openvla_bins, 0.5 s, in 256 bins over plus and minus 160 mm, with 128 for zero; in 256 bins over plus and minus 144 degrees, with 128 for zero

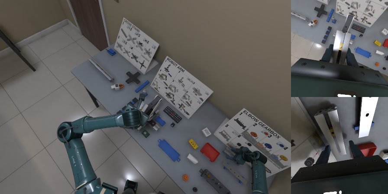R 592 396 1092, -27 23 94, -71 61 -35, 60. L -30 78 801, 10 -1 99, 83 55 -8, 40. Base. Camera 1158, 5 -45 -89

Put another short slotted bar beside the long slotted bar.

125 131 138 128 128 128 140 128 128 128 128 128 128 60 128 128 128
